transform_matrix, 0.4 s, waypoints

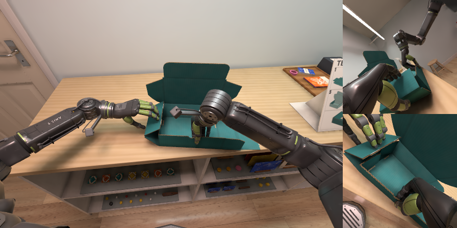R 442 -9 904, -27 -7 -96, 93 25 -28, 0, tips 15 38 124, 20 52 125, 4 50 126, -12 47 122, -28 49 109. L 463 179 937, 19 -67 -71, -13 70 -70, 68, tips 15 -5 124, 21 -88 125, 4 -88 125, -12 -89 121, -28 -91 109. Base. Head 12 46. Camera 101 18 1383, 68 14 -72, 20 -98 0
right matrix: -0.262 0.925 -0.275 0.442 0.965 0.252 -0.071 -0.009 0.003 -0.284 -0.959 0.904; gripper: 0.000; thumb: 0.015 0.038 0.124; index: 0.020 0.052 0.125; middle: 0.004 0.050 0.126; ring: -0.012 0.047 0.122; little: -0.028 0.049 0.109
left matrix: -0.973 -0.132 0.191 0.463 -0.228 0.704 -0.673 0.179 -0.046 -0.698 -0.715 0.937; gripper: 0.068; thumb: 0.015 -0.005 0.124; index: 0.021 -0.088 0.125; middle: 0.004 -0.088 0.125; ring: -0.012 -0.089 0.121; little: -0.028 -0.091 0.109
base: 0.000 0.000 0.000
head: 0.201 0.801

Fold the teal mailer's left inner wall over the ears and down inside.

right matrix: -0.258 0.924 -0.282 0.441 0.966 0.247 -0.073 -0.009 0.002 -0.291 -0.957 0.900; thumb: 0.017 0.069 0.109; index: 0.019 0.039 0.119; middle: 0.005 0.044 0.123; ring: -0.011 0.040 0.118
left matrix: -0.974 -0.141 0.179 0.467 -0.224 0.745 -0.629 0.149 -0.045 -0.652 -0.757 0.936
head: 0.200 0.800
